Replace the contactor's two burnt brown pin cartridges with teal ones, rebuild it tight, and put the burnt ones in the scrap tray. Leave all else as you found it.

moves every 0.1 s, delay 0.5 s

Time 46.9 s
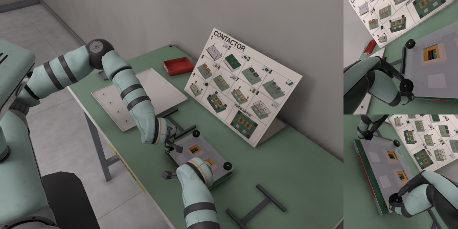C544 R521682364499600500547500588006t513526604i513553605m505538552e511639269 L497682400500600500468500405019t512483605i512441606m506462552e442608427

Lt500499500m500501503
Lm500500502
hold
hold
L499499500500503500500
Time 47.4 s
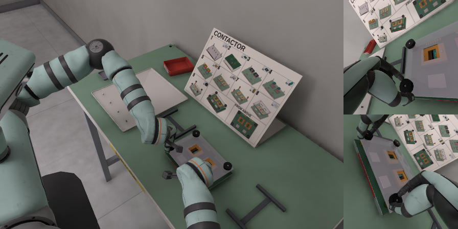C544 R521682364499600500547500588006t513526604i513553605m505538552e511639269 L497682400500600500468500405020t512483605i512439606m505463560e442608427

L499499500500514500500
L499499500500525500500
L498499500500530500500
L498498501500530500500
L499498501500530500500
L499499500500530499500
L498499499499530499500
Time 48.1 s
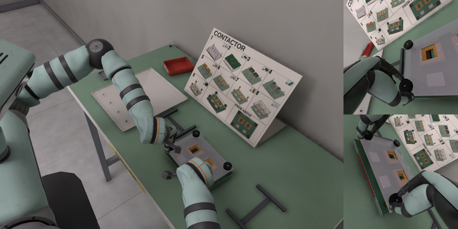C544 R521682364499600500547500588006t513526604i513553605m505538552e511639269 L497682400500600500459500409019t512482605i512439606m505463562e441609430

L498499499499530500500
L499499500500530500500
L499499500500530500500
L499499500499530500500
L499499500499530500500
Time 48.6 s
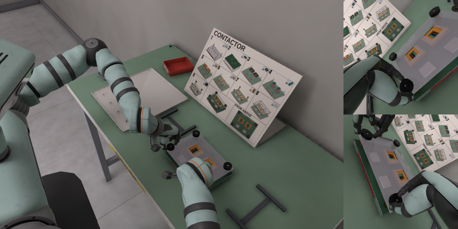C544 R521682364499600500547500588006t513526604i513553605m505538552e511639269 L497682400500600501416500446019t512482605i512439606m505463562e432616443

L500498500499530500500
L500498500499530500500
L499499499500530500500
L499499500500529500500
L500498500500528500500
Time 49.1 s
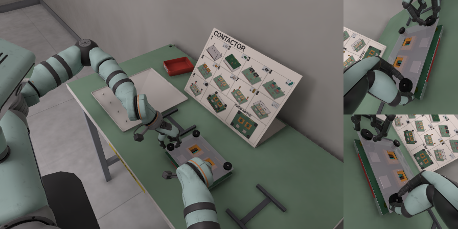C544 R521682364499600500547500588006t513526604i513553605m505538552e511639269 L497682399500600501400500501019t512482605i512439606m505463562e423622453

L500498499500528500500
L499499499500529500500
L498499499500530500500
L498498499500531500500
L499499499500531500500
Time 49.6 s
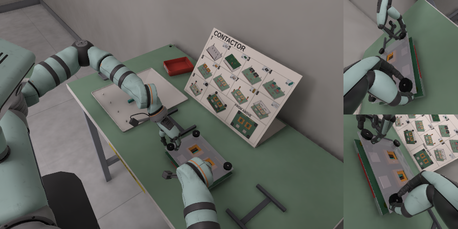C544 R521682364499600500547500588006t513526604i513553605m505538552e511639269 L497682399500600501420500559019t512482605i512439606m505463562e420626455

L499499499501530500500
L499499500501530500500
L499498500500530500500
L499498499500530500500
L499499499501528500500
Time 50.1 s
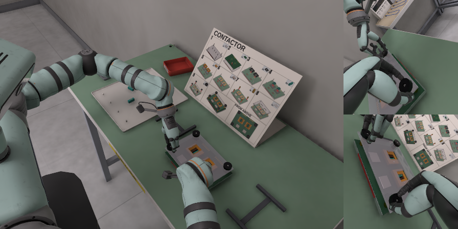C544 R521682364499600500547500588006t513526604i513553605m505538552e511639269 L497682399500600500459500591019t512482605i512439606m505463562e424633452

L499499499501518500500
L498498500
hold
L498499500501500500500
hold
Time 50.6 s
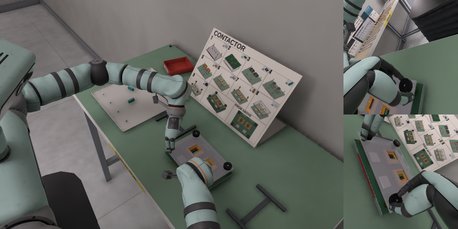C544 R521682364499600500547500588006t513526604i513553605m505538552e511639269 L497682399501600499516500599019t512482605i512439606m505463562e434636442

hold
hold
Lt500495500i500506500
hold
Lt500495500i500506500
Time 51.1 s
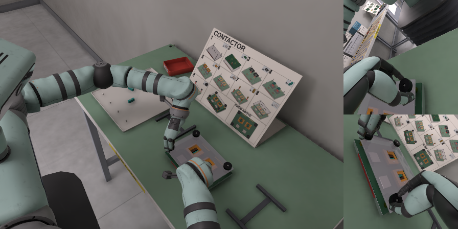C544 R521682364499600500547500588006t513526604i513553605m505538552e511639269 L497682399501600500532500595019t512482605i512439606m505463562e437636439

Lt500495500i500501500
Lt501496499i501506498
Lt501491498i502511497m500500498
Lt501487496i502516495m500500497
hold
Rt499511496i502487495 Lt501487496m500500497
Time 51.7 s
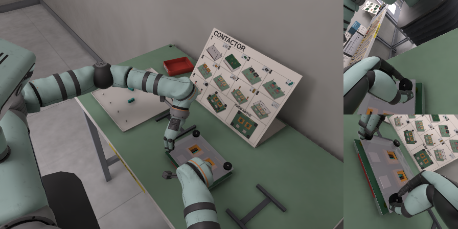C544 R521682364499600500547500588006t513526604i513553605m505538552e511639269 L497682399501600501532499595013t513478605i512442606m505463562e437636439

hold
Lm500500497
hold
hold
Lm500500498
hold
hold
Lm500500498
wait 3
Lm500499499
hold
hold
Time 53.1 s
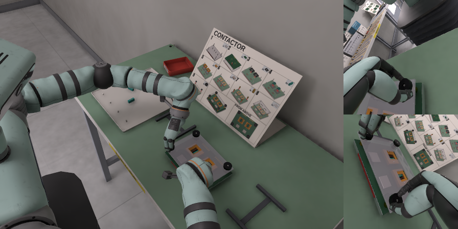C544 R521682364499600500547500588006t513526604i513553605m505538552e511639269 L497682399501600500532499595011t513477604i512444605m505463554e437636439

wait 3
L498498500500493500500
L498498500500480500500
R499498500 L499498500500471500500
L499498501500467499500
L499498501500466499500
L499498500499466500500
L499498500499467500500
L499498500500467499500
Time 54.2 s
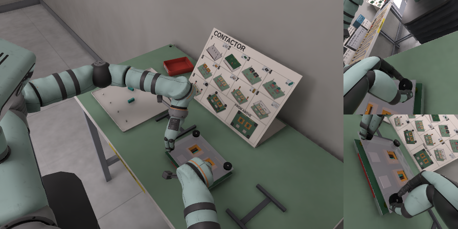C544 R521682364499600500547500588006t513526604i513553605m505538552e511639269 L497682399500600501518499598012t512477604i512444605m505462553e434636442

L499498500500466499500
L499498500499467499500
L498498500499467499500
Rt501512497 L498498500500467500500
L499498500500467500500
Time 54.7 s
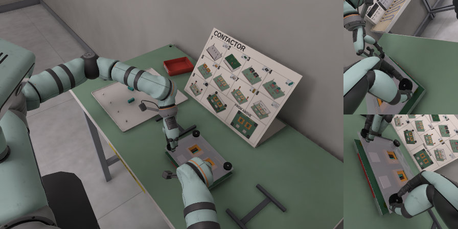C544 R521682364499600500547500588006t513526604i513553605m505538552e511639269 L497682399500600501451499587012t512477604i512444605m505462553e422633453

L499498500500467500500
L499498500500467500500
L499498500500473499500
L499498500500486499500
hold
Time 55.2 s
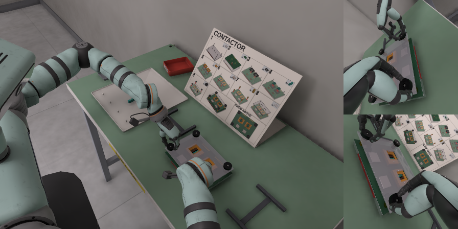C544 R521682364499600500547500588006t513526604i513553605m505538552e511639269 L497682399500600501411500546012t512477604i512444605m505462553e419625455

hold
hold
hold
hold
L499497500
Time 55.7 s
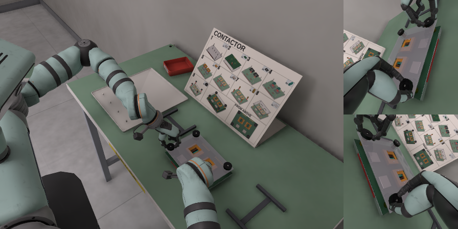C544 R521682364499600500547500588006t513526604i513553605m505538552e511639269 L497682399500600501400501498012t513478604i512444605m505462553e423622453

hold
L499497500
L499496500
hold
L499499500
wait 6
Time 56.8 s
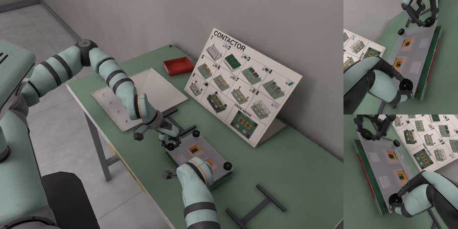C544 R521682364499600500547500588006t513526604i513553605m505538552e511639269 L497682399500600500400500498012t513478604i512445605m505462553e423622452

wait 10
Lt500493498i501507498
Lt500501500i500501500
Li500499500
Ri502488496 Lt500501500i500498500
Lt500501500i500498500
Lt500502500i500497500
Lt500503500
Lt500502500m500500501
Li500499500m500501505
hold
Lm500500505
Lm500500505
hold
hold
Lm500500502
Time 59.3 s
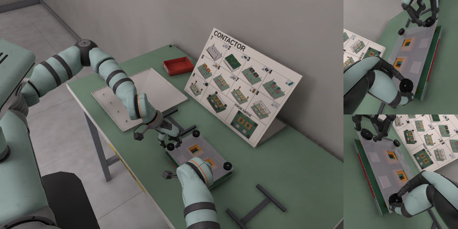C544 R521682364499600500547501588006t513526604i513553605m505538552e511639269 L497682399500600500400500498018t512482604i512440605m505463555e423622452

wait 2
Rt500506498i501494498
Rt500499500i500499500
Ri500501500
Rt500499500i500501500
Rt500498500i500502500
Rt500497500i500502500
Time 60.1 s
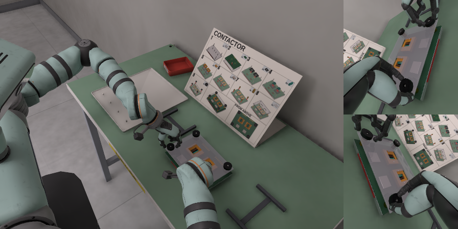C544 R521682364499600500547500588008t513525604i513554605m505538552e511639269 L497682399500600500400500498019t512482604i512439605m505463562e423622452

Rt500492500i500508500m500499504
Ri500507500m500499505
Ri500505500m500500505
Rm500500505
Rm500500505
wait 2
Rm500500501 Lt500495500i500505500
hold
